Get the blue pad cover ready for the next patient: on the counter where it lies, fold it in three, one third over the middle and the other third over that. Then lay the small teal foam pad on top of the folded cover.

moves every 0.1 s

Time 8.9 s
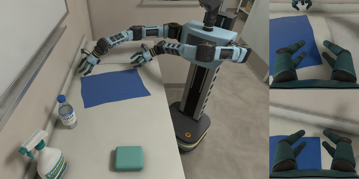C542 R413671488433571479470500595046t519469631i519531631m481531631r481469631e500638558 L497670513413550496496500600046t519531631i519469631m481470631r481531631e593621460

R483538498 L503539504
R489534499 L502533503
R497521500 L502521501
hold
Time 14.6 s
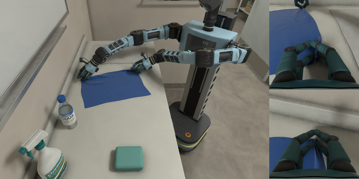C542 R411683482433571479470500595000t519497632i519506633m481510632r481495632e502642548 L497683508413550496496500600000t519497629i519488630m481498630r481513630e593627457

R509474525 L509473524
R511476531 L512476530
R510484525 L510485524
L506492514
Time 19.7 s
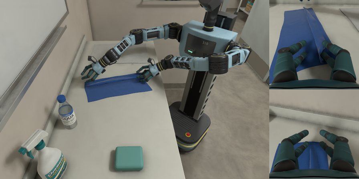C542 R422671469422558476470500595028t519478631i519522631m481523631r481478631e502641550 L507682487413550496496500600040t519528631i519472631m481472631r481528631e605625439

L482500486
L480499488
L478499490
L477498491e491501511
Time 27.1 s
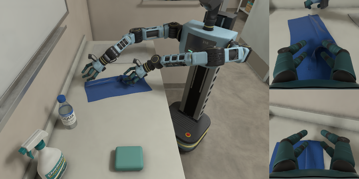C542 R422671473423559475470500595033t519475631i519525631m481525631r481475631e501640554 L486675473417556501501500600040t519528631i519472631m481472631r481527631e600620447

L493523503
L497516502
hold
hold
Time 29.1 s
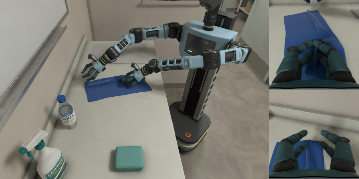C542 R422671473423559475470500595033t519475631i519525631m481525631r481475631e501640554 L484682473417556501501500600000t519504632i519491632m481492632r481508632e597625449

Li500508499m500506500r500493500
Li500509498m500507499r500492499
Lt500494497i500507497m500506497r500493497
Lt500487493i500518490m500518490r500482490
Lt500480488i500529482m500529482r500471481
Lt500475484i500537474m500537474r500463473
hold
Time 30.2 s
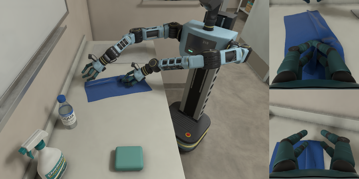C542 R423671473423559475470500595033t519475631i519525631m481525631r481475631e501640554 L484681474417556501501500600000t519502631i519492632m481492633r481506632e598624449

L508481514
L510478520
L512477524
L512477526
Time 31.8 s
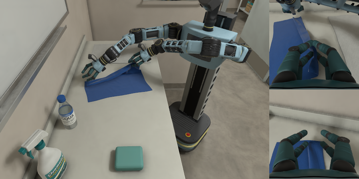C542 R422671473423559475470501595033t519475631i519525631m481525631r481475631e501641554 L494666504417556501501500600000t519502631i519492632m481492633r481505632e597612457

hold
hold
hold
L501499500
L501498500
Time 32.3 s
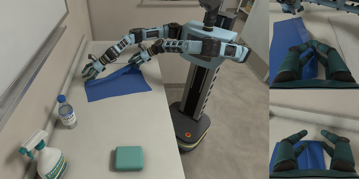C542 R422671473423559475470501595033t519475631i519525631m481525631r481475631e501641554 L494665504417556501501500600000t519502631i519492632m481492633r481506632e597612457

hold
L501499500
hold
hold
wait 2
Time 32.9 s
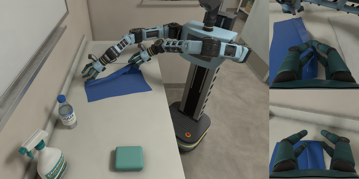C542 R422671473423559475470500595033t519475631i519525631m481525631r481475631e501641554 L493665504417556501501500600000t519502631i519492632m481492633r481506632e597612457

L506499490e505495494
L511499479
L514501470
L516505468
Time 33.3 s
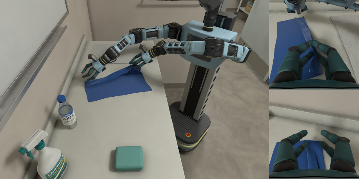C542 R422671473423559475470501595033t519475631i519525631m481525631r481475631e501641554 L496665499417556501501500600000t519502631i519492632m481492633r481505632e599611453

L515511470
L514516473
L512521477
L511524480
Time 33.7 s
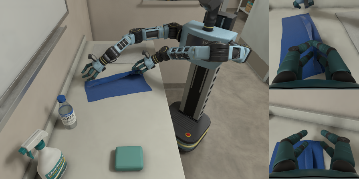C542 R422671473423559475470501595033t519475631i519525631m481525631r481475631e501641554 L500671489417556501501500600000t519502631i519492632m481492633r481505632e603612446

L510526484
L509525487
L506518492
hold
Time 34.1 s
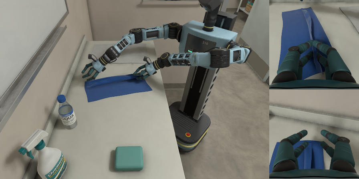C542 R422671473423559475470500595033t519475631i519525631m481525631r481475631e501641554 L502678484417556501501500600000t519502631i519492632m481492633r481505632e605618441

L502503499
hold
hold
hold
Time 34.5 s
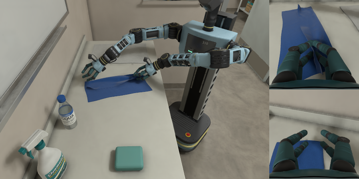C542 R422671473423559475470501595033t519475631i519525631m481525631r481475631e501641554 L502679484417556501501500600000t519502631i519492632m481492633r481505632e605618441

hold
hold
Lt500477485
Lt500485490i500528482m500528481r500474482
Lt500503497i500506494m500507493r500495494
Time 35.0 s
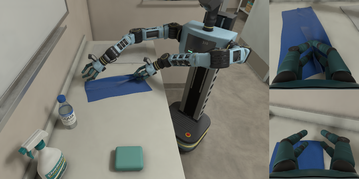C542 R422671473423559475470500595033t519475631i519525631m481525631r481475631e501641554 L502679484417556501501500600000t519502631i519492632m481492633r481506632e605618441

Lt500518500i500489498m500489498r500513499
Li500485499m500486499r500517499
Lt500514501m500484500r500519500
Lm500491500r500510500
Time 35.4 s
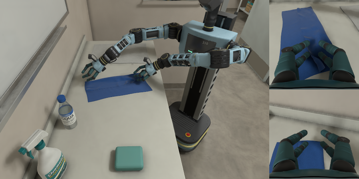C542 R422671473423559475470500595033t519475631i519525631m481525631r481475631e501641554 L502679484417556501501500600024t519520631i519480631m481479631r481522631e605618441

Lt500503500m500497500r500503500
R502499499t500495500i500505500m500505500r500495500 L502499499t500504500i500496500m500497500r500502500
R504499490500500501500t500494500i500506500m500506500r500494500 L505500492r500502501
R508500480500498502500 L509500482e510496490
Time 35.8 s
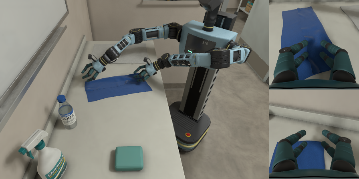C542 R423671471423559475470500595042t519471631i519529631m481529631r481471631e501641553 L503679483417556501501500600032t519524631i519476631m481475631r481525631e605618441

R510500471499497503500t500497500 L513499474
R512500467499497504500 L516498470500499499500t500505500i500495500m500496500r500504500
R512500467499497504500r500499500 L516496474501496496500t500506500i500493500m500494500r500506500
R512500468499497503500 L516494478501492491500
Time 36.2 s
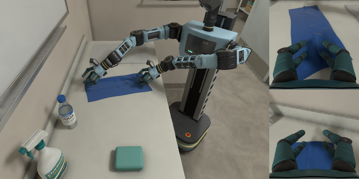C542 R425671462422556473467500594045t519469631i519530631m481531631r481470631e503641546 L507679475418557500500500600040t519528631i519472631m481472631r481528631e610616436

R512500468499496503500 L516492483502489487500t500503500
R512500468499496503500 L516490487502488484500
R512500467499496504500 L517489488502487483500e502472515
R512500467499497503500 L518488488502486483500e502476514
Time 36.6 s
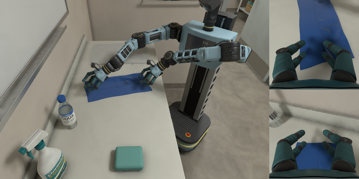C542 R429672450421553469463500593045t519469631i519531631m481531631r481469631e506642538 L513676469430570491486499599046t519531631i519469631m481469631r481531631e612607439

R512500467499497503500 L518488488502486483500e502482511
R512500469499497503500 L518488489502487484500e501488508
R510500477499497503500 L514492493502491488500
L508495497
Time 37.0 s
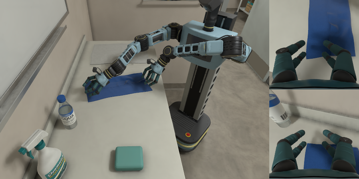C542 R432672440421550466460500592046t519469631i519531631m481531631r481469631e511642528 L518673466443581484473499596046t519531631i519469631m481469631r481531631e613602441

hold
L501499501500499499500
hold
L502499500
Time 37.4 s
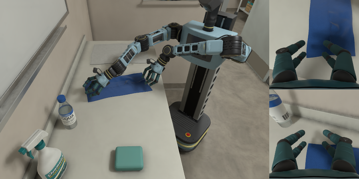C542 R432672440421550465459500591046t519469631i519531631m481531631r481469631e511642528 L518673466445582484471500596046t519531631i519469631m481469631r481531631e613602442

hold
R502500501 L502500499
R501510500e504500495 L503512497
R500523500e506504491 L504525494
R500529500 L504531494
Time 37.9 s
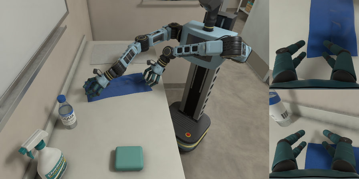C542 R432674440421550465459500591046t519469631i519531631m481531631r481469631e512642527 L518674465445582484471500596046t519531631i519469631m481469631r481531631e613603441

R501527500 L503529496
R502518501 L502519499
hold
hold
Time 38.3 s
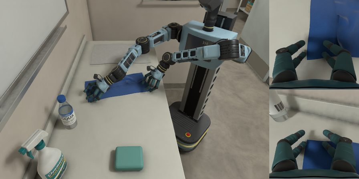C542 R432682439421550465459500591046t519469631i519531631m481531631r481469631e513645525 L519683464445582484471500596046t519531631i519469631m481469631r481531631e611606441

hold
hold
hold
L502501500499500499500
Lm500500501r500501500
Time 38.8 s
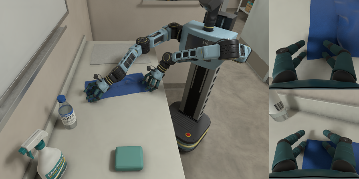C542 R432682440421550465459500591046t519469631i519531631m481531631r481469631e513645525 L519683464445582484471500596046t519531631i519469631m481469631r481531631e611606441

R502500501
hold
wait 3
Lm500500499
R502499500
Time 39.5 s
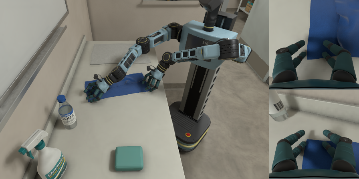C542 R432683440421550465459500591046t519469631i519531631m481531631r481469631e513645525 L519683464445582483471500596046t519531631i519469631m481469631r481531631e611606441

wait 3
R502500501
hold
Lm500500501
R502501501
L502502500
hold
hold
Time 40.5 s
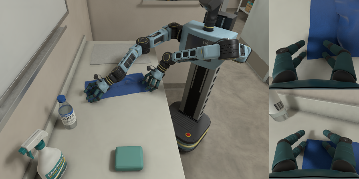C542 R432683440421550465459500591046t519469631i519531631m481531631r481469631e513645525 L519683464445582483471500596046t519531631i519469631m481469631r481531631e611606441

Lm500499500
hold
Rm500501500
Rr500499500
hold
L501502500500500500500
hold
Rt500504500i500496500m500496500r500504500 Lt500495500i500504501m500504500r500496501
R502500502t500505500m500495500r500505500 L501501501m500505500r500495500
R501500503t500505500i500496500 L500501502t500495500i500505500
R500500504t500505500i500496500m500495500r500505500 L499501503t500495500i500505500m500505500r500495500
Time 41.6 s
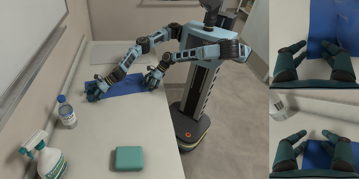C542 R432683440421550465459500591037t519474631i519527631m481527631r481471631e513645526 L519683464445582484471500596037t519526631i519473631m481472631r481529631e611606441

R500500505t500505500i500496500m500495500r500505500 L499501503t500495500i500506500m500505500r500495500
R500500505t500505500i500496500m500495500r500505500 L499501503t500495500i500505500m500505500r500495500
R500500505t500505500i500496500m500495500r500505500 L499501503t500495500i500505500m500505500r500495500
R500500505t500505500i500496500m500495500r500505500 L498501503t500495500i500505500m500505500r500495500
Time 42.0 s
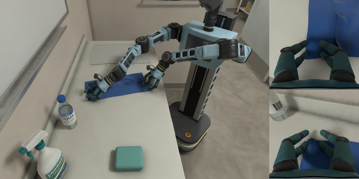C542 R432683441421550465459500591028t519479631i519523631m481522631r481475631e512645527 L519683465445582484471500596026t519520631i519478631m481476631r481526631e610606442

R500500505t500505500i500496500m500495500r500506500 L498501504t500495500i500505500m500505500r500495500
R500500505t500505500i500496500m500495500r500506499 L498501504t500495500i500505500m500505500r500495500
R500501505t500505500i500496500m500495500r500506499 L498500504t500495500i500505500m500506500r500495500
R500500504t500505500i500496500m500495500r500506499 L498500504t500495500i500505500r500495500
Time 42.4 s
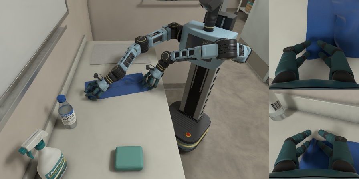C542 R431683442421550465459500591016t519486631i519518631m481516631r481480631e511645529 L518683466445582483471500596013t519513631i519485631m481481631r481520631e609606442

R501500504t500505500i500501500m500495500r500505500 L498500504t500495500i500505500m500506500r500495500
R500500505t500505500m500495500r500505500 L499501504t500495500i500505500m500506500r500495500
R501500505t500505500m500495500r500504500 L499501504t500495500i500505500m500506500r500495500
R500500505t500505500m500495500r500505500 L499501504t500495500i500505500m500506500r500495500
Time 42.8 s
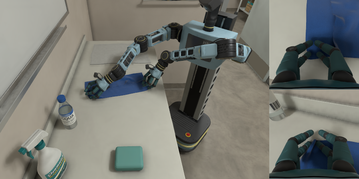C542 R431683444421550465459500591011t519492631i519519631m481511631r481485631e510645530 L517683467445582483471501596001t519507631i519490631m481484632r481514631e609606443

R500500504t500505500m500495500r500505500 L498501505t500495500i500505500m500507499r500495500
R500500504t500505500m500495500r500505500 L498501505t500495500i500505500m500507499r500495500
R500500504t500505500m500495500r500505500 L498500505t500494499i500506499m500507499r500495500
Rm500494500r500505500 Lt500495499i500507499m500506499r500495500
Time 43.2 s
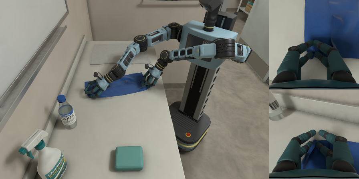C542 R431683445421550465459500591006t519498631i519519631m481507631r481489631e509645532 L516683468445582483471501596000t519504632i519492632m481490631r481509631e608607444

Rm500494500r500506500 L500501502i500508499m500506500r500495500
R501500502t500501500m500494499r500507499 Lm500505500r500495500
R501500501m500496499r500504499 Li500508498m500506500r500494500
Rt500506497i500492498m500488494r500512494 Lm500502499r500495499
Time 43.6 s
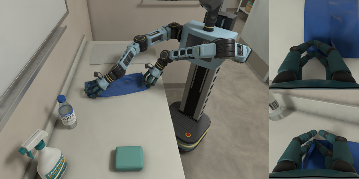C542 R431683445421550465459500591003t519500631i519519631m481506633r481489633e509645532 L516683469445582483471500596000t519505633i519493634m481492633r481507633e608607444

Rt500513492i500480492m500477486r500523487 Lt500490496i500515493m500511495r500490495
Rt500519488i500470485m500467477r500534478 Lt500483491i500526485m500523487r500478487
Rt500518488i500470484m500465474r500536476 Lt500476485i500536475m500533478r500468478
Ri500471484 Lt500474483i500539471m500536475r500466475
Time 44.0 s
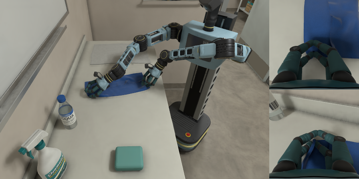C542 R431683445421550465459500591000t519504628i519514629m481505632r481489632e509645532 L516683469445582483471500596000t519503632i519494633m481495631r481504631e607607444

R500495503 L501496502
R499486508 L500487508501501501500r500468477
R497477513 L499478513
R497471516499500500500 L499473516501501502500
